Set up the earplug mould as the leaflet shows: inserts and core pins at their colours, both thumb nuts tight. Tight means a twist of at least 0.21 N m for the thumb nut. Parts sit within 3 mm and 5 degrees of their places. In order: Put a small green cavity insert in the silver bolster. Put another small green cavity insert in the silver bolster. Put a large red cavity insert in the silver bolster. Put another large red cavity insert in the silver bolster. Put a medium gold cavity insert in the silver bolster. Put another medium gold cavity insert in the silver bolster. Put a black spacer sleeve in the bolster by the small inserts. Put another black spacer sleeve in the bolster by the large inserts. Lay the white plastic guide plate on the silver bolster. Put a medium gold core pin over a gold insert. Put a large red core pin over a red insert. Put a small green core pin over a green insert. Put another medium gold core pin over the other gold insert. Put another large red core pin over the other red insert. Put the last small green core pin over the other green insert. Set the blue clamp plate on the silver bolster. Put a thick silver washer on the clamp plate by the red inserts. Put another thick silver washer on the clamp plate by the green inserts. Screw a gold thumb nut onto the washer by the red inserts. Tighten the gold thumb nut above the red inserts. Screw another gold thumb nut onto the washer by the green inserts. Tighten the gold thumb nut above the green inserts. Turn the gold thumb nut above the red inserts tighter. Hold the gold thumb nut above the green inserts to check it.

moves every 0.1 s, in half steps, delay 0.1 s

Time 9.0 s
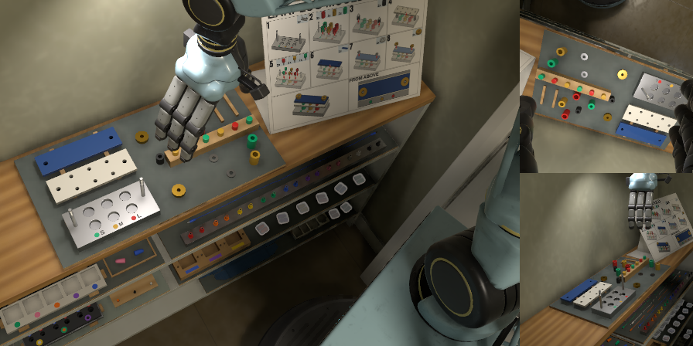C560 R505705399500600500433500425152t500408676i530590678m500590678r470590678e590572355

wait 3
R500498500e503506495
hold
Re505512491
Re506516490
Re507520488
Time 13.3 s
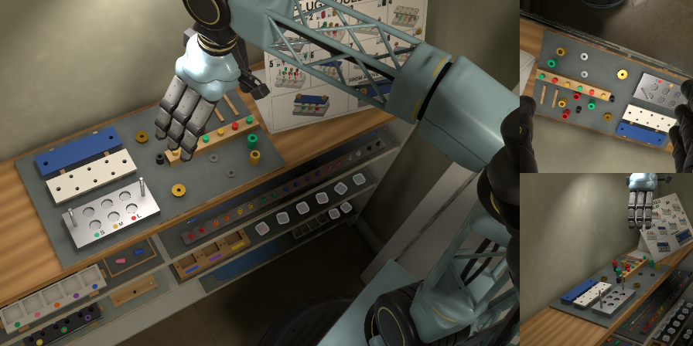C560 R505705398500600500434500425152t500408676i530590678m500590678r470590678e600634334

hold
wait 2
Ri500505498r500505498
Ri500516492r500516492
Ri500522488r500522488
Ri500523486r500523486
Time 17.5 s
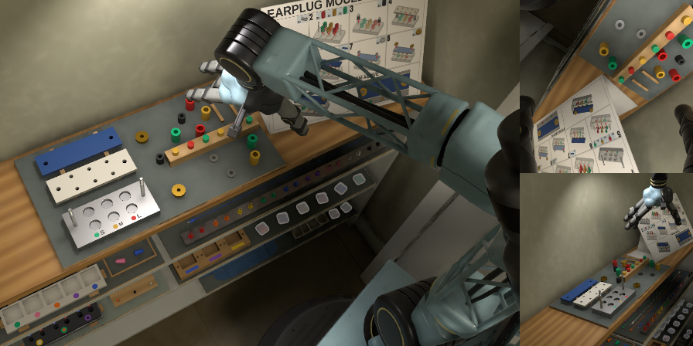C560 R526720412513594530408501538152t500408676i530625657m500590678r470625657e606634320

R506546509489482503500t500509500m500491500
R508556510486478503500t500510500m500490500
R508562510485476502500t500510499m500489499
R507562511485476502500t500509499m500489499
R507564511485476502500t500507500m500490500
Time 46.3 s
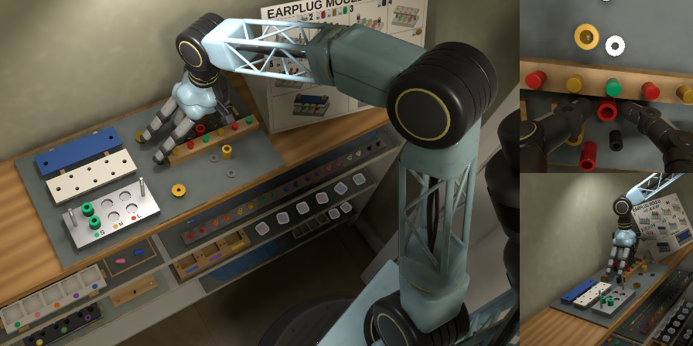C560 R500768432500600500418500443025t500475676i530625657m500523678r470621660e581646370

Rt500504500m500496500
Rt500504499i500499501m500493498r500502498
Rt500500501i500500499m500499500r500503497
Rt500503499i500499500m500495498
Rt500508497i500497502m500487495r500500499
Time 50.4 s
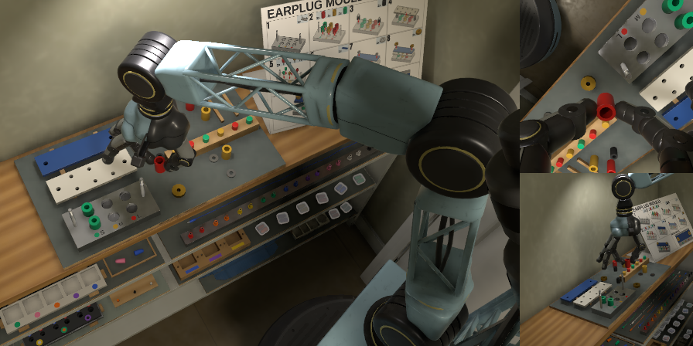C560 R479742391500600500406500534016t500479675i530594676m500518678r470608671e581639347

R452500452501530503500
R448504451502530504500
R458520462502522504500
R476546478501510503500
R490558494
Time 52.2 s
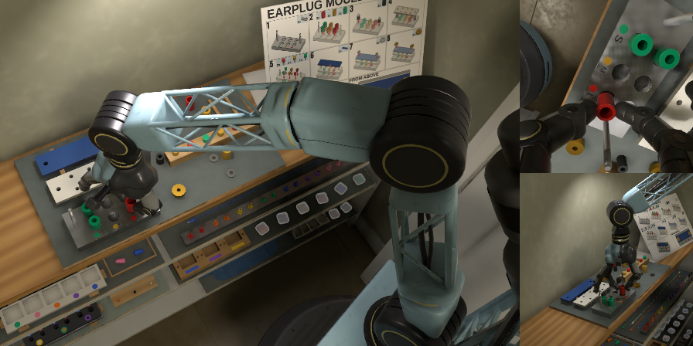C560 R467761380497600501417497556016t500479675i530594676m500518678r470608671e570643351

R499502502
R499502502
R500504500
R500506500
R500506500
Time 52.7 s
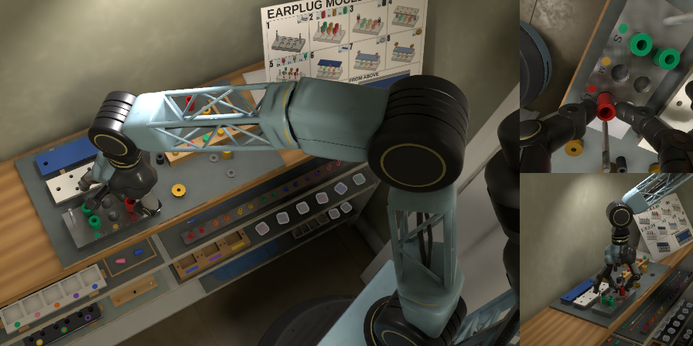C560 R467762380497600501417497556016t500479675i530594676m500518678r470608671e569644352

R500506500
R500506500
R500504500
R500504500
R500506500
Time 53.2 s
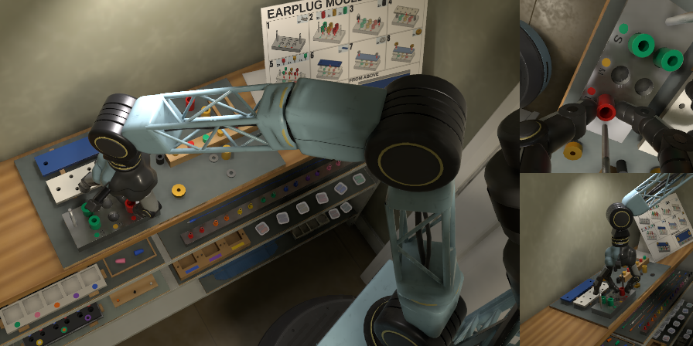C560 R466764380497600501417497556016t500479675i530594676m500518678r470608671e569644352

hold
hold
hold
Rt500503499m500495499
Rt500501500m500499500
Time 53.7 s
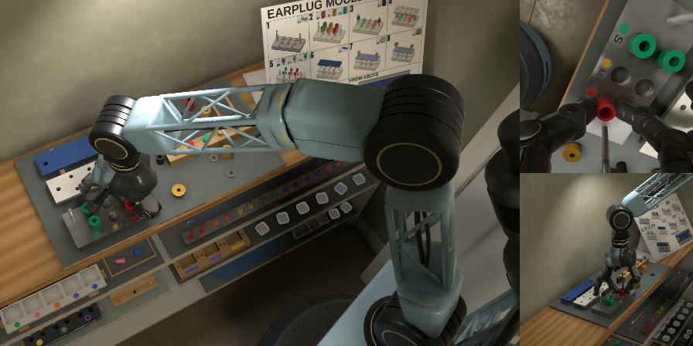C560 R466765380497600501417497556017t500478675i530594676m500518678r470608671e568644352

Rt500499500m500501500
Rt500499500
Rt500499500m500501500
Rt500498500m500501500
Rt500495500m500504500
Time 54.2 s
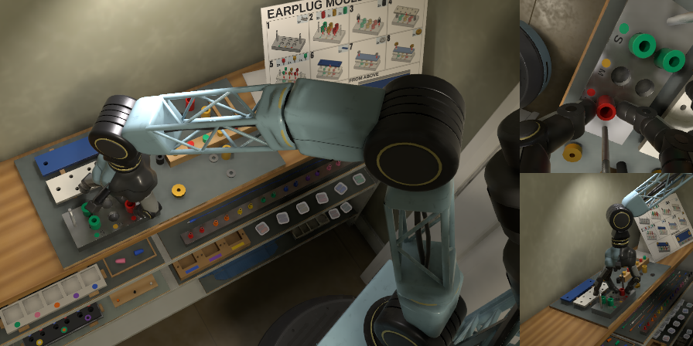C560 R466765380497600501417497556021t500477676i530594676m500521678r470608671e568644352

hold
Rt500497500i500511494m500504500r500506496
Ri500517491r500511491
Ri500517491r500509493
Ri500516489
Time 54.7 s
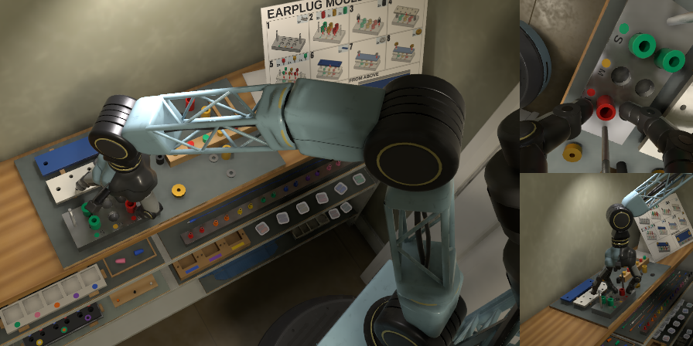C560 R466765380497600501417497556029t500473676i530609669m500525678r470612667e568644352

Ri500514490r500511491
Ri500511491r500512490
hold
Ri500504497r500505496
Rr500505496
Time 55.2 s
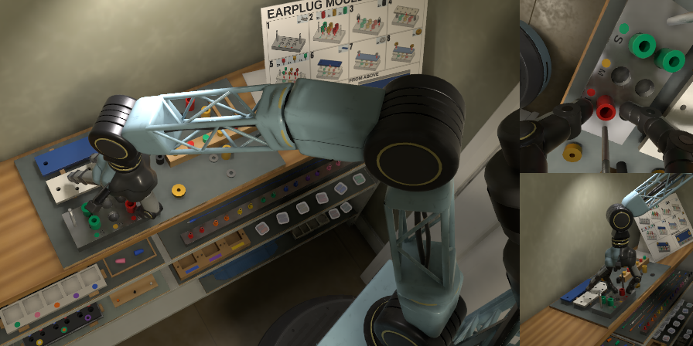C560 R466765380497600501417497556029t500473676i530624658m500525678r470622660e568644352

R500496500t500499500m500501500
R502486501r500502498
R502472501
R500460500t500499500r500502498
R500450500498498499500
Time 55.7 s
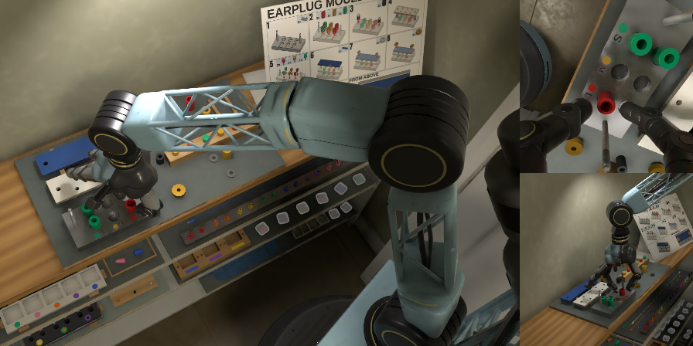C560 R466759380497600501417497556031t500472676i530625657m500526678r470623659e570643351

R503440502498494496500
R505440508498488496500
R509450515499482497500
R512466526500476496500
R517484534502472497500
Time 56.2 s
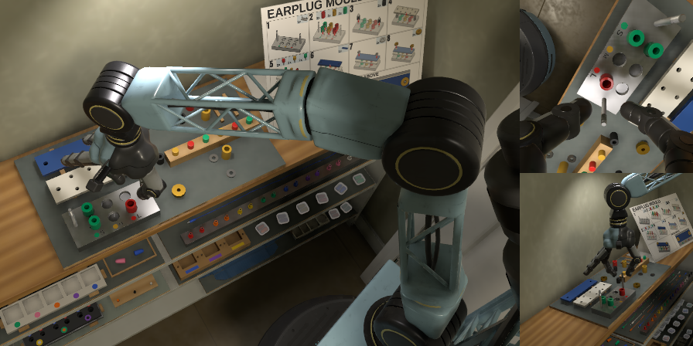C560 R469745383500600500410500544031t500471676i530625657m500526678r470623659e574642350

R517500541503470499500
R520502540503468499500
R518502539503468499500
R516502538503470499500
R517500541504470498500
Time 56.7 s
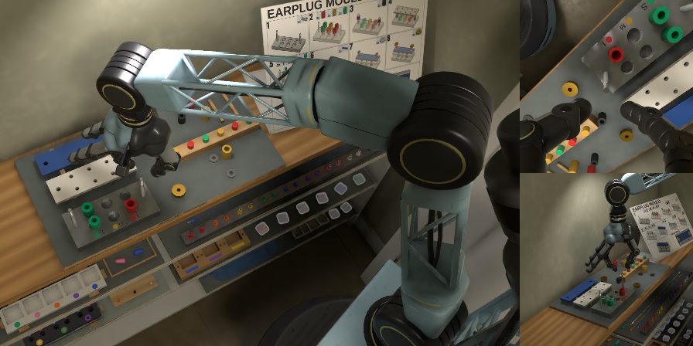C560 R474746394500600503401499517031t500471676i530625657m500526678r470623659e576642352

R517500541504468498500
R519502545504468500500
R520506548504470500500
R520508552504470500500
R519512554506470501500
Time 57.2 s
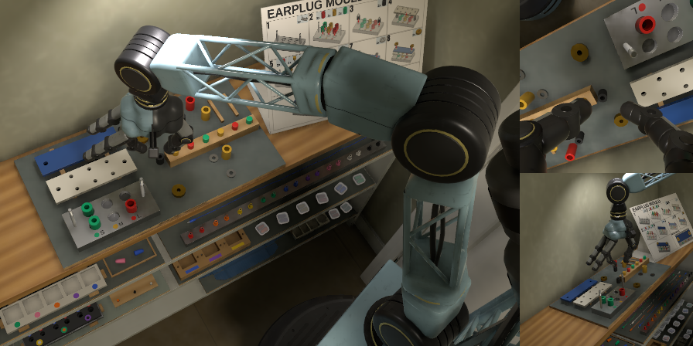C560 R478747407499600506401500487031t500471676i530625657m500526678r470623659e578642355

R520512555505470503500
R520512555505470503500
R520512555506468501500
R520512555506468501500
R519512554506470501500
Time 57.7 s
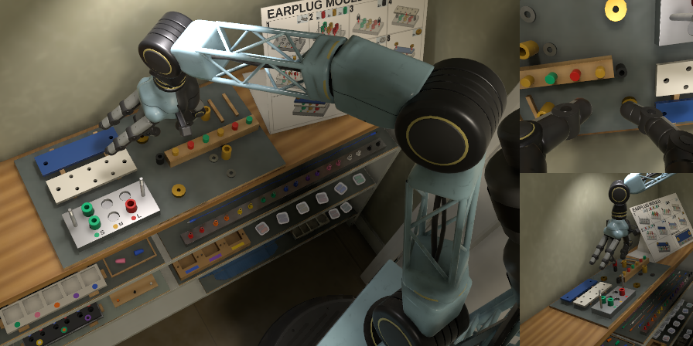C560 R484750422495599510409499458031t500471676i530625657m500526678r470623659e581642360

R519512556505470503500
R520512555505470503500
R521512558504472500500
R520516559504478500500
R520518566502484501500
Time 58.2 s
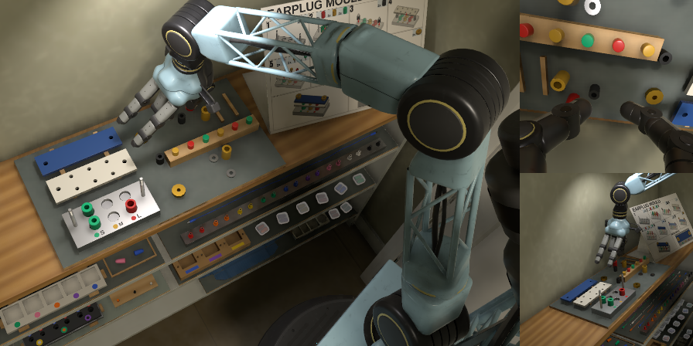C560 R489754437491599511423500436031t500471676i530625657m500526678r470623659e583644366

R521522569502490501500
R517526567500492500500
R512524550500494500500
R508522526
R501514506
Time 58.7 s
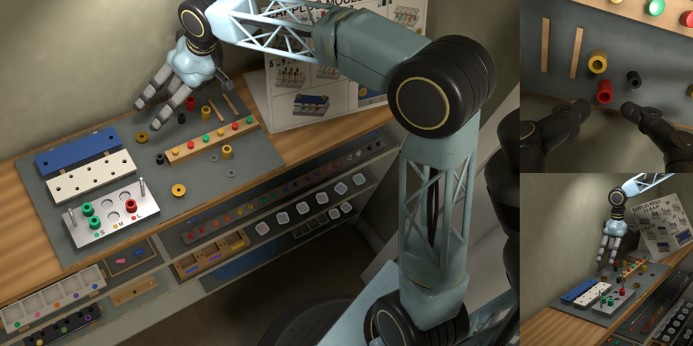C560 R493760452490599510428500431031t500471676i530625657m500526678r470623659e582648376

R499506497
hold
hold
hold
hold
R500508500500502500500
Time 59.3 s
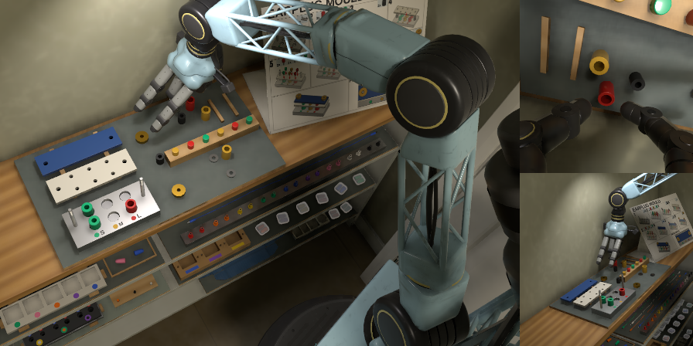C560 R493761451490599511428500431031t500471676i530625657m500526678r470623659e582648375

R500516500500506500500
R502526501500510500500
R502528501502510501500
R500524500500508500500
R498514499500506500500
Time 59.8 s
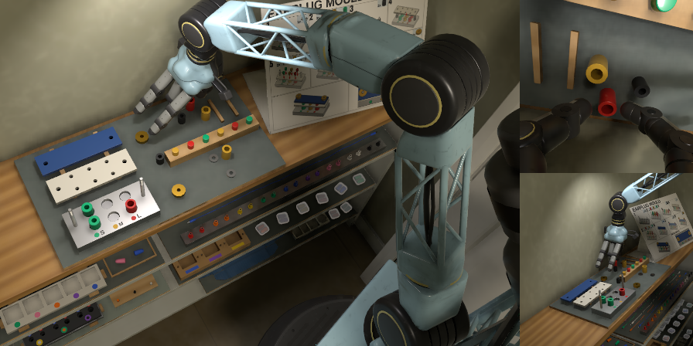C560 R493767451490599512423500437031t500471676i530625657m500526678r470623659e580649377

R500508500
hold
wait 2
Rt500503500m500496500r500502498
Rt500505500m500494500
hold
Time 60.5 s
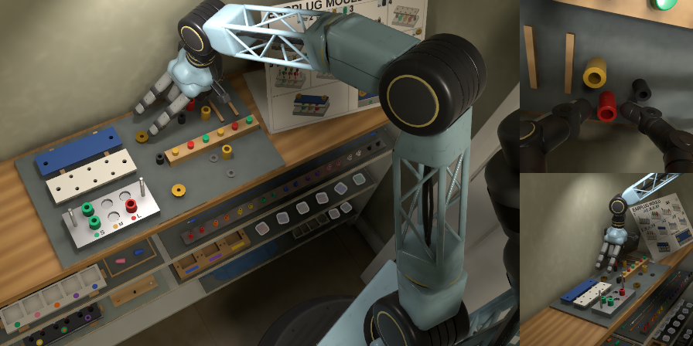C560 R493768451490599512422500437027t500473676i530625657m500523678r470622659e580649377

Rt500505500m500495500
Rt500502500m500496499
Rt500507498i500497503m500488496r500500499
Rt500511496i500493506m500481493r500496503
Ri500493506m500484494r500493506
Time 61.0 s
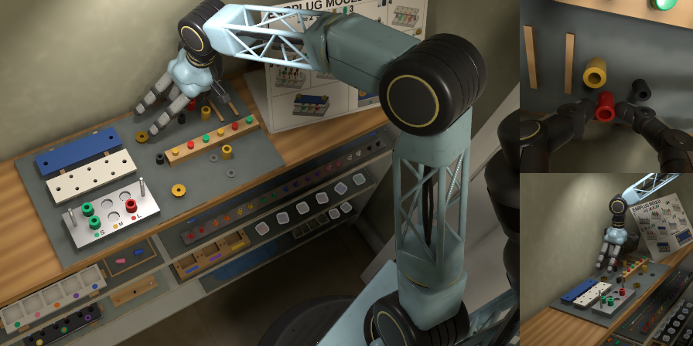C560 R493768451490599512422500437017t500477676i530622659m500517678r470618663e580649377

Ri500492506r500493505
Rt500509497i500492506m500488495r500495503
R500494500t500508498i500492506m500489496r500496503
R500486500i500492505r500493504
R500474500i500492505r500493504
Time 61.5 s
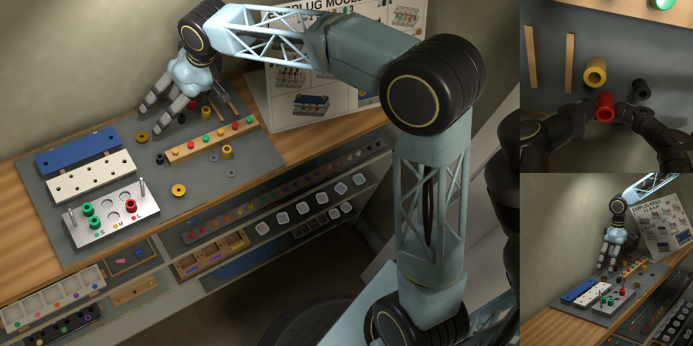C560 R493767451491599512422500437016t500478676i530610668m500517678r470609669e580649376

R500464500t500507498i500492505m500490497r500496502
R498458499t500506498i500492505m500491497r500495502
R499458497m500492497r500495503
R504466482500508500500t500505498i500497501m500493497r500495503
R513476452500522500500t500504499i500500499m500494498r500496502
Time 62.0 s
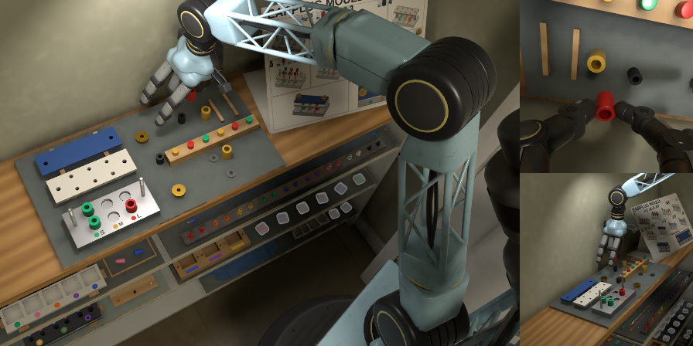C560 R494757450491599512421500439017t500478676i530600675m500518678r470600674e582646372

R518482429500532500500r500500499
R521484424500536500500i500500499
R520484425498536499500r500502499
R519484427498534499500t500505498
R511488444498534499500i500501500r500501500
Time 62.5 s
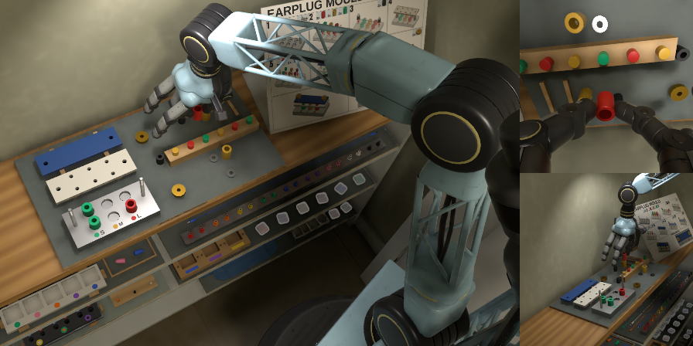C560 R499752430494599515406500467017t500477676i530600673m500518678r470600674e587640355

R500494465498536499500
R490498482498536499500
R488500485499536497500
R490498487501536498500
R488498488500536500500
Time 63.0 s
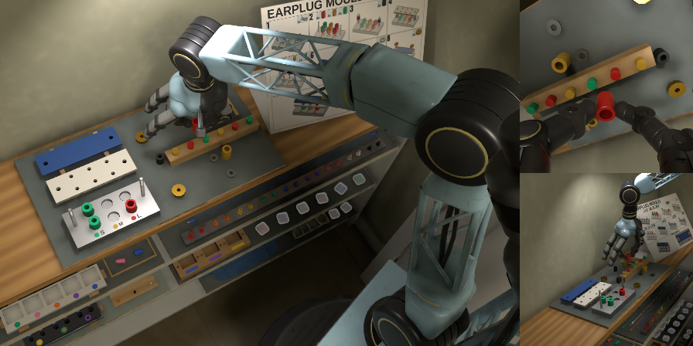C560 R497752424500599516400500501017t500478675i530601673m500519678r470601674e585640353

R488496488500536500500
R490496487500536500500
R489498484500536500500i500499501m500493498r500499500
R490498487500536500500
R488498488498536499500
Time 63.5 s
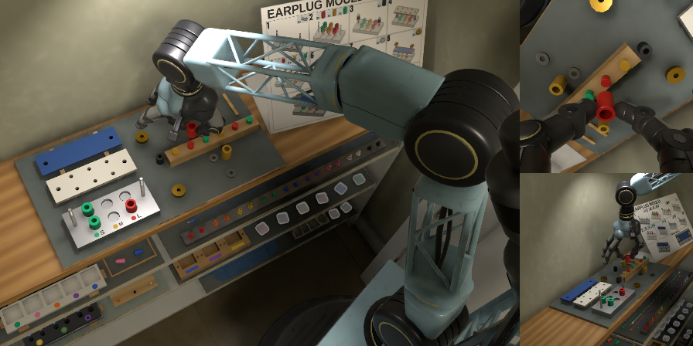C560 R494751420505599515406500535017t500478675i530600674m500519678r470600674e581640353

R490496487500536500500
R490496487500536500500
R490496487500536500500
R490498487500536500500t500504499i500501499r500501500
R490498487500536500500
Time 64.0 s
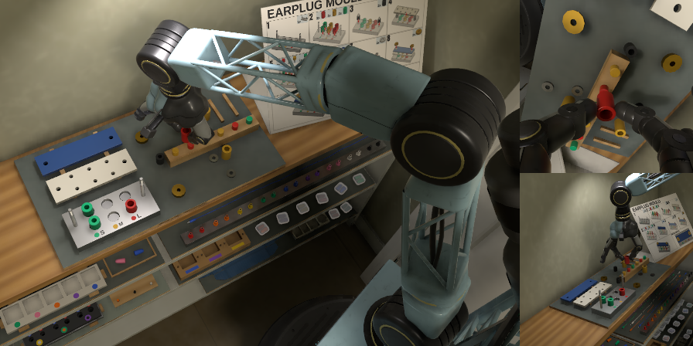C560 R491750417510599512423500564017t500478675i530600674m500519678r470600674e578642353

R490498487500536500500i500502499r500502499
R488498488500536500500i500502499
R485498486500536500500t500503499i500502499m500494498r500502499e487506510
R482498484500536500500i500502499r500502499
R481498486500536500500r500503499
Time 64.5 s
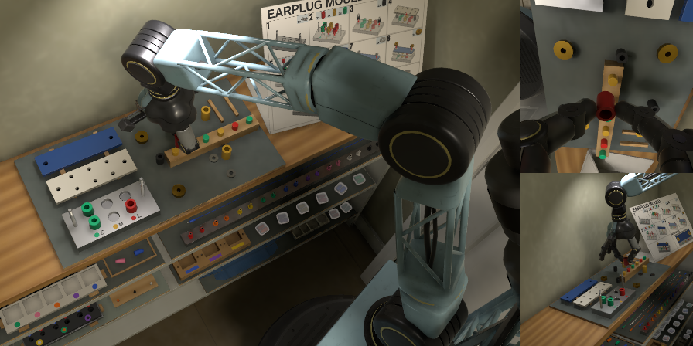C560 R487749413513599508450500586018t500478676i530602673m500519678r470603672e574643355

R479500485497536501500i500503498r500502499
R481502486497536501500r500502499
R481500486500536500500
R479498485500536500500
R480500487500536500500
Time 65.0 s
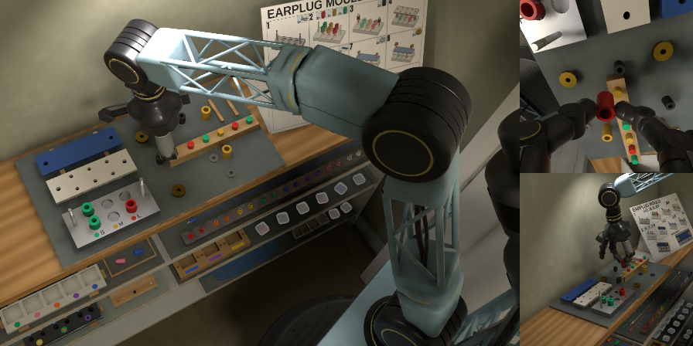C560 R482749409515599503482500598018t500478676i530605671m500519678r470605671e569645356

R480500487500536500500
R479500485500536500500
R478500486500538500500
R478500486500538500500
R480500487500536500500
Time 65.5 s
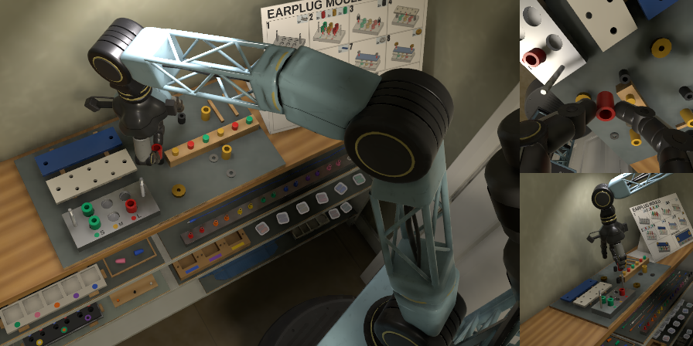C560 R476750405515599497517500599018t500478676i530605671m500519678r470605671e564647356

R481500486499536502500
R480500483500536500500
R480500483500534500500
R470504472500532500500
R459508456503526499500
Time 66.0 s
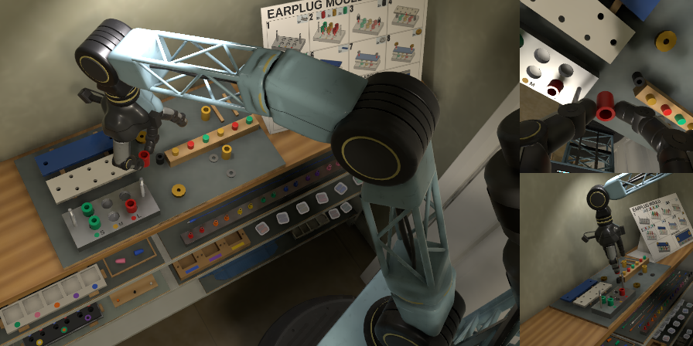C560 R469750400514599493548500588018t500478676i530605671m500519678r470605671e559649355

R455516447504520498500
R461522448503516499500
R477530460502512501500
R492538471500504500500
R501540484
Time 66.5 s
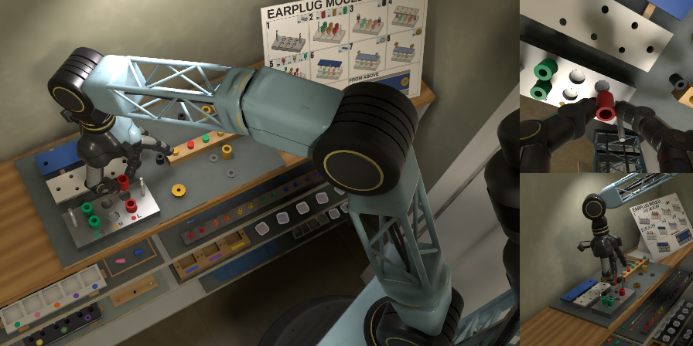C560 R461757388514599493559497581018t500478676i530605671m500519678r470605671e554651352

R501532494
R501516498
R500506500
hold
hold
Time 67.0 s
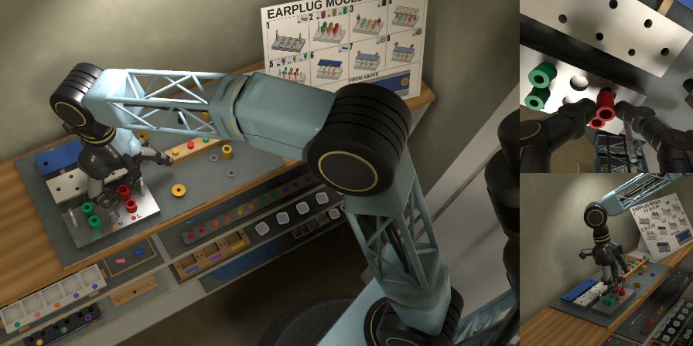C560 R461761388514599493559498581018t500478676i530605671m500519678r470605671e553651353

R501500506
R500502507
R501502506500502500500
R501502503
R502502501
R500504500
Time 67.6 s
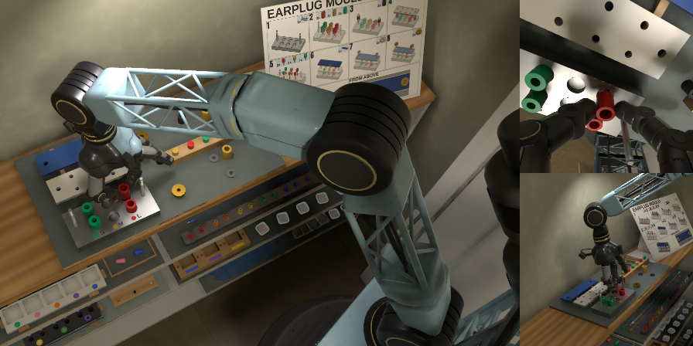C560 R462762389514599493560498580018t500478676i530605671m500519678r470605671e552652353

R500504500
R500504500
R500506500
R500506500
R500506500
